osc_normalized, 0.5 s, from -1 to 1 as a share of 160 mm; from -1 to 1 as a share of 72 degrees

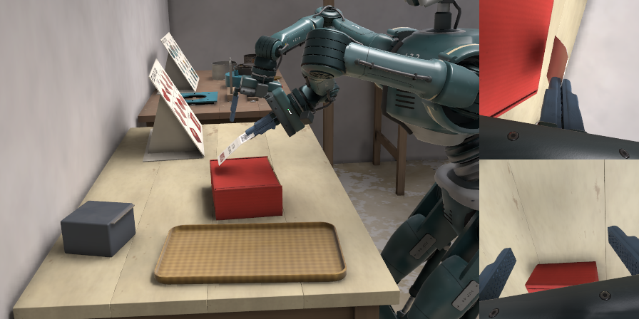R 455 -272 144, 24 0 -97, -97 -1 -24, 110. L 478 -42 169, 87 2 -50, 50 1 87, 0. Base. Camera 579 1367 538, -5 -95 -30, -100 6 -4

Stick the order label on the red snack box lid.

[0.000, 0.000, 0.000, 0.000, 0.000, 0.000, -1.00, -0.050, 0.002, -0.188, 0.000, 0.000, 0.000, 1.00, 0.000, 0.000, 0.000]
